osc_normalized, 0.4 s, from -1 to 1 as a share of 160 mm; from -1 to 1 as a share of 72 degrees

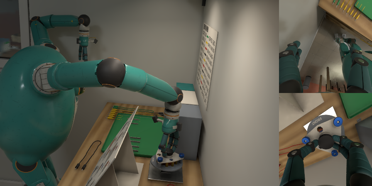R 455 -436 107, 1 0 -100, 80 60 1, 33, tips 0 -26 145, 12 25 146, -12 24 146. L 253 376 298, 0 0 -100, 0 -100 0, 126, tips 0 75 145, 12 -74 147, -12 -74 147. Base. Camera -51 -1385 691, 34 89 -31, 94 -34 7

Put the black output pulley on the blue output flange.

[0.006, 0.015, 0.287, 0.000, 0.000, 0.000, 0.21, 0.000, -0.048, 0.002, 0.000, 0.043, 0.003, 0.000, 0.048, 0.002, 0.000, 0.000, 0.000, 0.000, 0.000, 0.000, -1.00, 0.000, 0.000, 0.000, 0.000, 0.000, 0.000, 0.000, 0.000, 0.000, 0.000, 0.000, 0.000]
